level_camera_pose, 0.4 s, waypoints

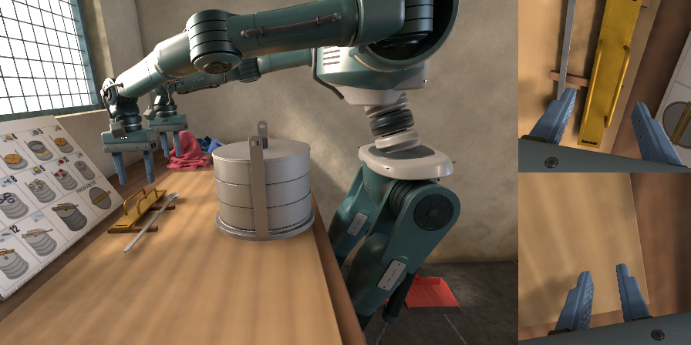R -293 192 954, 0 100 0, -100 0 5, 26. L -316 202 711, 0 100 0, -100 0 5, 60. Base. Camera 306, -2 28 96, 100 6 0
R427548488500600500400500505026 L421550428500600500400500505060 B500500500

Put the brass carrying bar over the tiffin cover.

L421561429500600500400500505060
